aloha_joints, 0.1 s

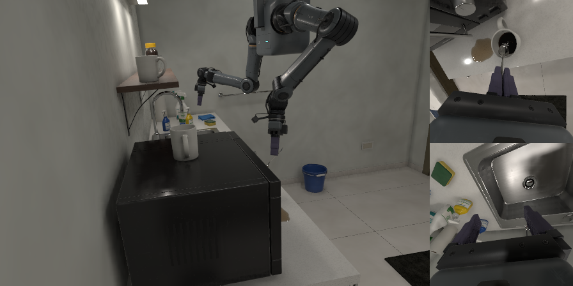R joints 4 4 44 102 2 -91 -38, 379 -583 1163, 20 -21 -96, 14 97 -18, 94. L joints -33 82 -29 126 -25 -56 -112, 198 435 1090, 19 29 -94, -46 -82 -34, 7. Torso joints 772. Base. Camera 598 1528 1509, -14 -94 -30, -98 17 -8
[-0.579, 1.430, -0.499, 2.196, -0.440, -0.982, -1.951, 0.07, 0.063, 0.077, 0.762, 1.789, 0.030, -1.593, -0.671, 1.00, 0.772, 0.000, 0.000, 0.000]

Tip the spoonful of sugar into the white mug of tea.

[-0.473, 1.316, -0.454, 2.173, -0.784, -1.053, -1.906, 0.00, 0.063, 0.077, 0.763, 1.788, 0.029, -1.593, -0.672, 1.00, 0.772, 0.000, 0.000, 0.000]
